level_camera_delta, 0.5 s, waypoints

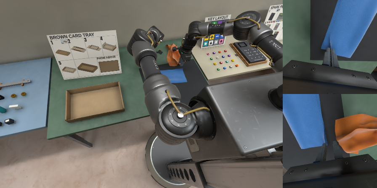R 337 765 699, 1 100 -3, -20 3 98, 22. L 91 787 640, 5 98 -17, 20 -17 -96, 1. Base. Camera 1606, 4 88 48, 100 -4 0

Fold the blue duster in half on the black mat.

R500501501499500500500 L499498515491510496499 B500500500
